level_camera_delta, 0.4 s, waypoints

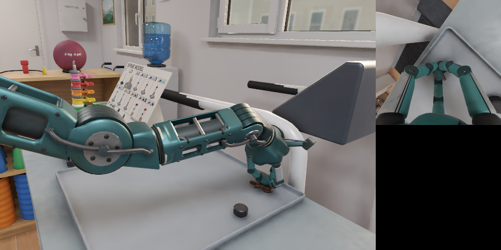R 226 333 589, 30 91 28, -66 41 -64, 4, tips 0 -11 153, 9 5 152, -9 5 152. Base. Camera 1231, 1 31 95, 100 -4 0

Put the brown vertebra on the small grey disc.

R475502492493499507503t500500500i503502502m499501501 B500500500
